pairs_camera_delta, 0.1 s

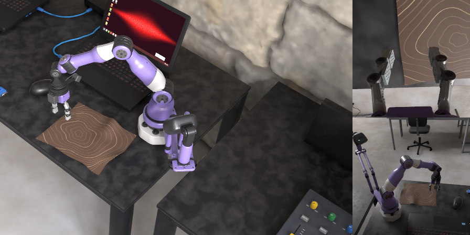R -421 -16 1924, -8 70 71, 84 43 -33, 48. Camera 2234, 12 -67 -73

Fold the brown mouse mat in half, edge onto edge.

position x=-1 y=+6 z=+7 rotation rx=+0.1 ry=-0.2 rz=+0.0
